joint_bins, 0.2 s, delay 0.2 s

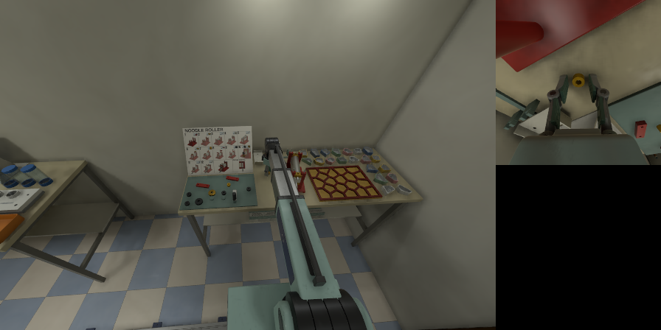R joints 1 86 135 133 0 -86 -57, 777 -16 9, 0 0 -100, -82 57 0, 36. Torso joints 605. Base. Camera 37 165 791, 72 -5 -69, -6 -100 0

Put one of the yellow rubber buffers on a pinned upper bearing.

128 128 128 128 128 128 128 29 128 128 128 128
